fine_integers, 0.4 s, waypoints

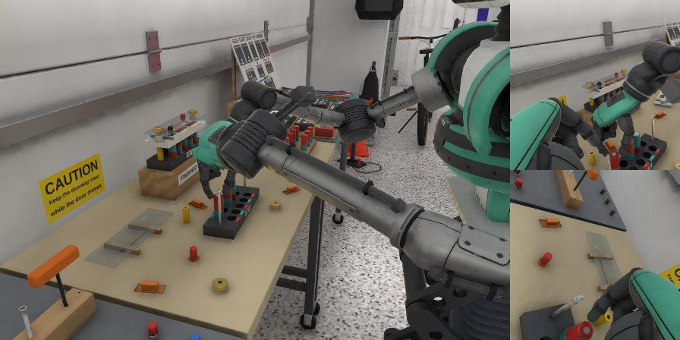R 555 62 936, 3 -1 -100, 71 71 2, 11, tips 16 28 124, 17 63 126, 7 45 63, -10 43 56, -22 42 51. L 470 175 1051, 1 -65 -76, -82 43 -37, 21, tips 15 -22 124, 15 -72 126, 7 -43 74, -10 -41 66, -22 -39 59. Base. Camera 278 766 1298, 24 -89 -38, -96 -27 0
55479,6155,93558,11894,28783,90,1067,1637,2840,12413,1663,6337,12566,661,4477,6285,-996,4264,5581,-2199,4210,5087,46954,17498,105108,12471,-23804,8749,2055,1480,-2220,12449,1544,-7204,12594,663,-4347,7392,-990,-4076,6625,-2156,-3898,5932,0,0,0

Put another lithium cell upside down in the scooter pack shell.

54848,1333,99012,11891,28779,79,1730,1536,2380,12414,1571,6924,12564,661,4300,7199,-993,4059,6335,-2123,3967,5689,46931,17491,105124,12470,-23808,8752,2091,1471,-2233,12449,1541,-7195,12591,661,-4353,7408,-994,-4071,6580,-2120,-3908,5885,1,-4,-1
